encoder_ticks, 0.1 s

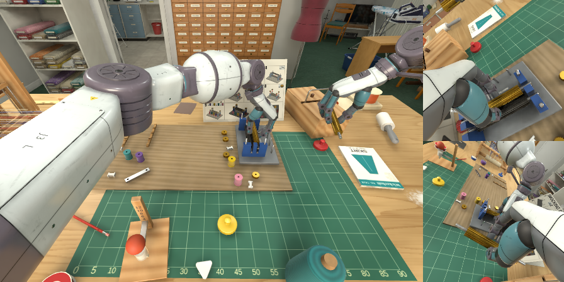R joints 112 66 -87 83 121 -74 -62, 728 -418 216, 0 0 -100, 26 97 0, 16, tips 22 41 153, 34 77 154, 9 77 154. L joints 110 0 -101 50 111 -65 -47, 824 -185 82, 1 26 -97, 3 97 26, 20, tips 21 -38 153, 33 -79 154, 9 -79 154. Torso joints 490. Base. Head 0 41. Camera 194 0 583, 75 0 -66, 0 -100 0
3317,2794,1057,2992,3429,1212,1345,16,22,41,153,34,77,154,9,77,154,3297,2050,904,2615,3316,1311,1510,20,21,-38,153,33,-79,154,9,-79,154,490,0,0,2048,2048,2519

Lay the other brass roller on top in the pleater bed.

3318,2794,1058,2993,3429,1211,1347,1,26,67,143,32,63,150,8,65,148,3298,2051,904,2617,3316,1311,1512,25,21,-35,153,33,-83,154,9,-83,154,490,0,0,2048,2048,2520
